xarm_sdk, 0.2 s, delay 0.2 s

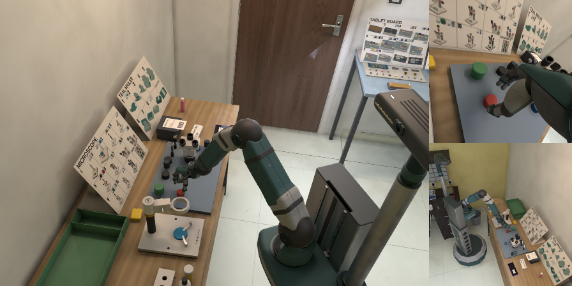R 306 -518 79, 17 3 -98, 17 -99 -1, 50, tips 15 14 124, 24 79 125, 7 80 125. Base. Camera 571 571 1321, -27 -70 -66, -94 33 4
arm.set_servo_cartesian([305.6, -518.1, 79.1, -179.7, -10.1, 9.8])
arm.set_gripper_position(443)
arm.move_thumb(14.7, 14.3, 124.3)
arm.move_index(24.1, 79.0, 125.2)
arm.move_middle(6.8, 79.6, 125.1)
base.move(0.0, 0.0, 0.0)

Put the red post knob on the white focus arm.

arm.set_servo_cartesian([305.0, -517.8, 69.9, -180.0, -10.1, 9.9])
arm.set_gripper_position(444)
arm.move_index(24.0, 78.7, 125.2)
base.move(-0.1, 0.0, 0.0)
